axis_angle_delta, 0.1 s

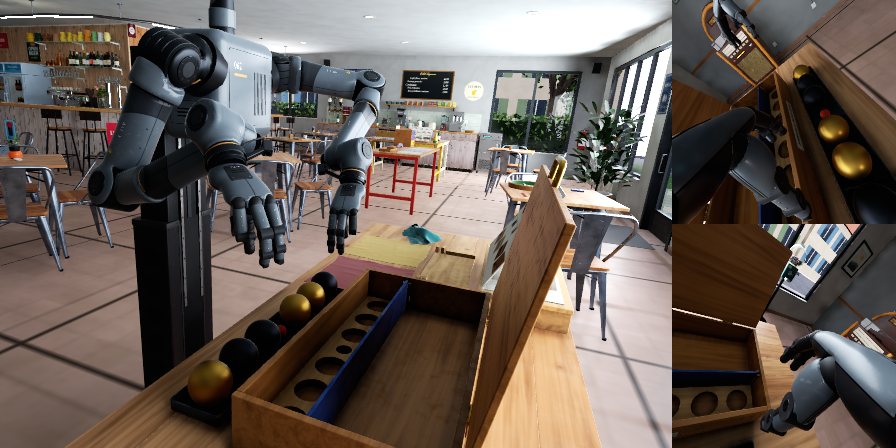R 383 -457 284, 15 -4 -99, 74 -66 14, 74, tips 17 2 124, 28 93 125, 6 93 125, -13 40 67. L 408 -76 196, 5 3 -100, -9 100 3, 94, tips 17 9 123, 29 -101 124, 6 -102 125, -13 -40 66. Base. Camera 658 -1014 495, -26 93 -26, 96 29 6

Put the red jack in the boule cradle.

right position: -0.5 3.7 -2.6; rotation: 0.37 0.33 0.87 2.9; gripper: 6.8; thumb: 0.0 0.3 0.0; index: 0.0 -0.4 0.0; middle: 0.0 -0.5 0.0; ring: 0.0 0.0 0.0
left position: -1.0 1.4 -1.5; rotation: -0.05 0.00 1.00 9.5; gripper: 9.4; thumb: 0.0 0.0 0.0; index: 0.0 0.0 0.0; middle: 0.0 0.0 -0.1; ring: 0.0 0.0 0.0
base: 0.0 0.0 0.0
